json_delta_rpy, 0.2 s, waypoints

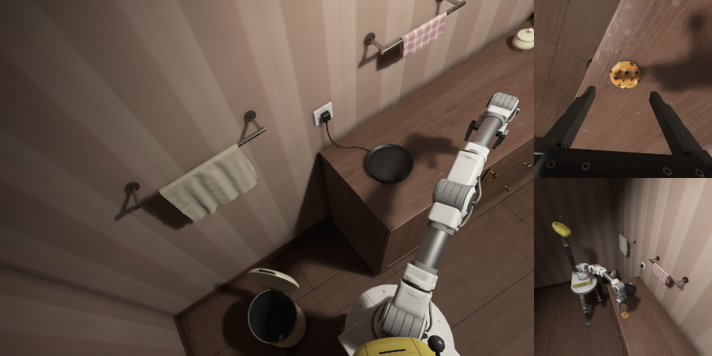R 340 -646 896, 8 -17 -98, 90 44 0, 80. Camera -9 171 1973, 55 -8 -83, -48 -85 -23

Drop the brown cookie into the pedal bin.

{"arm": {"position": {"x": 1.0, "y": -0.4, "z": -15.9}, "rotation": {"roll": 0.3, "pitch": 0.1, "yaw": 0.0}}}
